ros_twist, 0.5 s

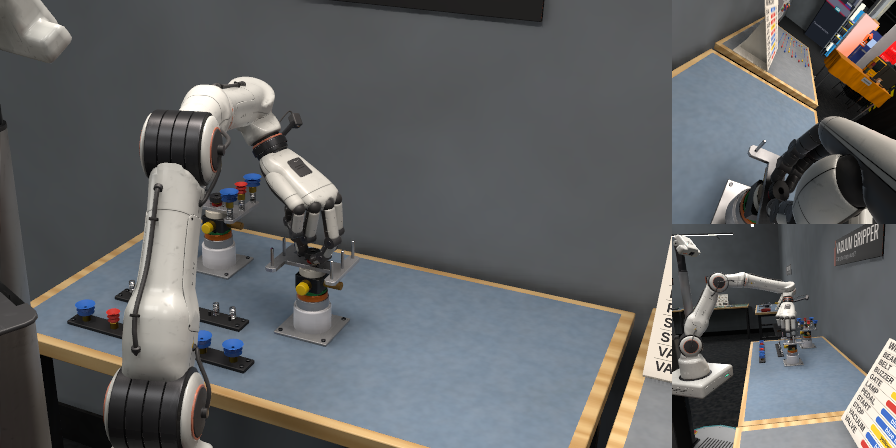R 545 261 164, 0 0 -100, 18 -98 0, 19, tips 21 45 176, 34 86 178, 8 85 178, -15 61 79, -32 59 72. Camera -455 -955 917, 60 69 -41, 76 -65 1

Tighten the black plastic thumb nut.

twist: {linear: {x: 0.000, y: 0.000, z: 0.000}, angular: {x: 0.01, y: 0.01, z: -0.33}}
gripper: {position: 0.004}
thumb: {thumb_x: 0.000, thumb_y: 0.000, thumb_z: 0.000}
index: {index_x: 0.000, index_y: 0.000, index_z: 0.000}
middle: {middle_x: 0.000, middle_y: 0.000, middle_z: 0.000}
ring: {ring_x: 0.000, ring_y: 0.000, ring_z: 0.000}
little: {little_x: 0.000, little_y: 0.000, little_z: 0.000}
